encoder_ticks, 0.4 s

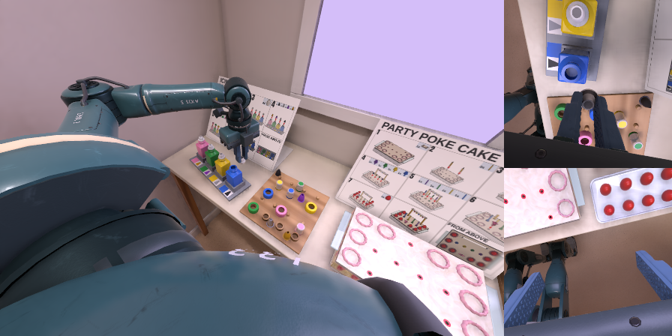R joints 96 87 -70 127 -73 111 -137, 300 -361 293, 0 0 -100, 0 -100 0, 110. L joints 82 73 -83 115 -93 89 -63, 397 331 156, 1 0 -100, 96 -26 1, 15. Torso joints 404. Base. Head 38 46. Camera 93 50 533, 55 43 -72, 62 -79 0
3144,3039,1252,3493,1217,3306,491,110,2976,2876,1101,3361,987,3066,1335,15,404,0,0,2048,2481,2572

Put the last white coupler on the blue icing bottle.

3145,3039,1252,3494,1217,3306,491,110,2960,2943,1102,3393,987,3052,1300,10,404,0,0,2048,2479,2572
